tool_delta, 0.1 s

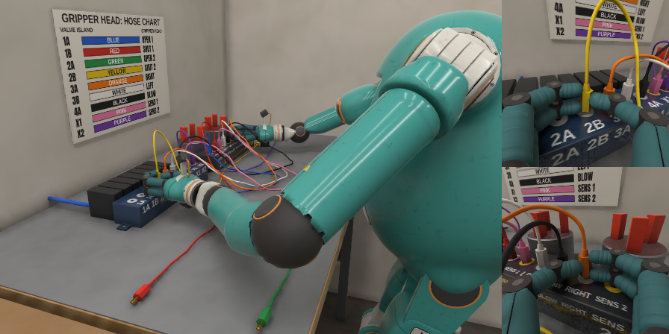R -71 321 1294, -100 2 -2, -2 -6 100, 7, tips 0 -12 130, 12 12 131, -12 12 131. L -228 319 878, -70 1 71, 71 2 70, 7, tips 0 13 130, 12 -11 131, -12 -11 131. Base. Camera 391, 0 32 95, 100 1 0

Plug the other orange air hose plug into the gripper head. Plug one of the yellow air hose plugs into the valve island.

R481499500500498500493t500517488i500485491m500486492 L482499501501499500493t500483488i500515491m500514492 B500500500
